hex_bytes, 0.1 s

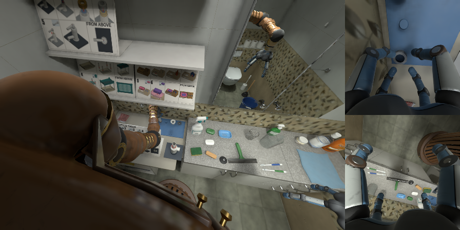R 616 644 -51, 0 100 0, -84 0 54, 195, tips 0 -110 179, 109 0 179, 0 109 179, -109 0 179. L -170 1052 714, 2 100 9, 58 6 -81, 65, tips 0 46 178, 39 0 178, 0 -39 178, -39 0 178. Base. Head 33 54. Camera 1122, 0 81 58, 100 0 0

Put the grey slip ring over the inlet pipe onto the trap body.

8008008008008008000008008008008008008008008008008008008007F67EE834800800800AF18007EA7F87D68007F38008277F382A8007F3800800800800800
